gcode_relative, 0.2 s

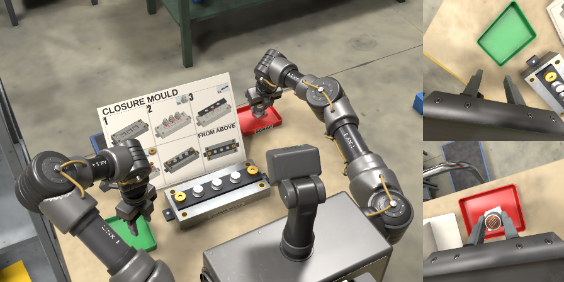R 772 -332 927, 34 -3 -94, -9 -100 0, 33. L 447 220 1006, 0 0 -100, 50 -86 0, 46. Base. Camera -491 430 2299, 63 -29 -72, -44 -90 -3

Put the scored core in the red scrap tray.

T1 G91 G1 X-0.1 Y0.0 Z-16.7 A0.0 B0.0 C0.0 S0.0
T2 G91 G1 X0.0 Y0.0 Z0.0 A0.0 B0.0 C0.0 S45.2
